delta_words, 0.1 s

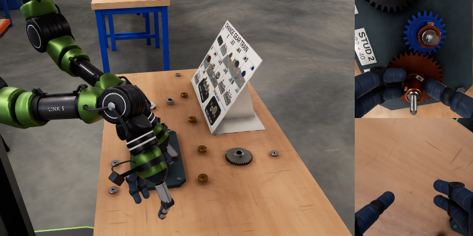R -69 568 550, 0 100 0, -67 0 74, 52, tips 0 -35 145, 12 34 147, -12 34 147. L -78 668 787, 0 100 0, 98 0 -18, 21, tips 0 20 129, 12 -17 131, -12 -18 131. Base. Camera 698, -1 53 85, 100 2 0

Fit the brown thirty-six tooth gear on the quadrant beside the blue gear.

R right 0 tipaway 0 open 1t500500500i500500500m500500500 L down 3 close 15t500493497i500506497m500507496 B500500500
